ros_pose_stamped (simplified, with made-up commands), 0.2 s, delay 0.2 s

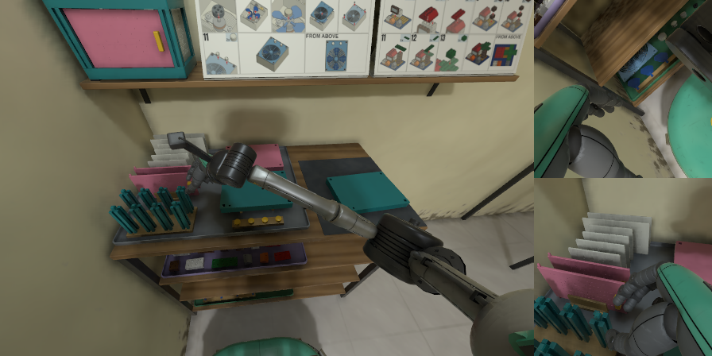R 506 150 931, 0 64 -77, 100 0 -1, 29, tips 15 25 125, 23 68 126, 6 69 125, -10 40 66, -21 39 60. L 68 249 468, 4 6 -100, -99 10 -3, 96, tips 15 12 123, 21 -106 124, 4 -106 125, -13 -107 122, -28 -104 102. Base. Head -6 36. Camera 149 -9 1283, 71 -9 -70, -11 -99 2
right_pose: {position: {x: 0.5055, y: 0.1501, z: 0.9309}, orientation: {x: -0.666, y: -0.663, z: -0.240, w: 0.243}}
right_gripper: {position: 0.0288}
right_thumb: {thumb_x: 0.0152, thumb_y: 0.0250, thumb_z: 0.1246}
right_index: {index_x: 0.0234, index_y: 0.0685, index_z: 0.1257}
right_middle: {middle_x: 0.0060, middle_y: 0.0691, middle_z: 0.1250}
right_ring: {ring_x: -0.0099, ring_y: 0.0399, ring_z: 0.0664}
right_little: {little_x: -0.0215, little_y: 0.0391, little_z: 0.0597}
left_pose: {position: {x: 0.0684, y: 0.2486, z: 0.4682}, orientation: {x: -0.671, y: 0.741, z: 0.011, w: 0.035}}
left_gripper: {position: 0.0960}
left_thumb: {thumb_x: 0.0150, thumb_y: 0.0120, thumb_z: 0.1231}
left_index: {index_x: 0.0211, index_y: -0.1057, index_z: 0.1242}
left_middle: {middle_x: 0.0040, middle_y: -0.1062, middle_z: 0.1253}
left_ring: {ring_x: -0.0125, ring_y: -0.1069, ring_z: 0.1216}
left_little: {little_x: -0.0282, little_y: -0.1044, little_z: 0.1022}
base: {forward: 0.0000, left: 0.0000, turn_left: 0.000}
head: {pan: -0.106, tilt: 0.629}

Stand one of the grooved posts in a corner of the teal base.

right_pose: {position: {x: 0.5065, y: 0.1694, z: 0.9075}, orientation: {x: -0.666, y: -0.663, z: -0.241, w: 0.242}}
right_gripper: {position: 0.0295}
right_thumb: {thumb_x: 0.0153, thumb_y: 0.0242, thumb_z: 0.1247}
right_index: {index_x: 0.0233, index_y: 0.0685, index_z: 0.1259}
right_middle: {middle_x: 0.0060, middle_y: 0.0693, middle_z: 0.1249}
right_ring: {ring_x: -0.0099, ring_y: 0.0400, ring_z: 0.0666}
right_little: {little_x: -0.0213, little_y: 0.0392, little_z: 0.0598}
left_index: {index_x: 0.0211, index_y: -0.1056, index_z: 0.1242}
left_middle: {middle_x: 0.0039, middle_y: -0.1062, middle_z: 0.1253}
base: {forward: 0.0001, left: 0.0000, turn_left: 0.000}
